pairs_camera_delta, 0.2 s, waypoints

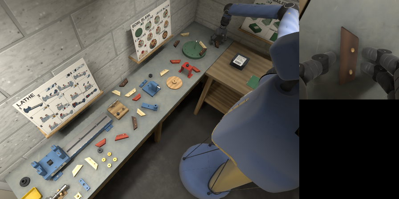R 668 -564 1817, 0 54 84, -99 -10 7, 48, tips 0 -35 177, 15 35 178, -15 35 178. Base. Camera 2106, 0 -54 -84

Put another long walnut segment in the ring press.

position x=+0 y=+0 z=+0 rotation rx=+0.0 ry=-0.1 rz=+0.1 grip=-2 thumb thumb_x=+0 thumb_y=+2 thumb_z=-1 index index_x=+0 index_y=-2 index_z=+0 middle middle_x=+0 middle_y=-2 middle_z=+0
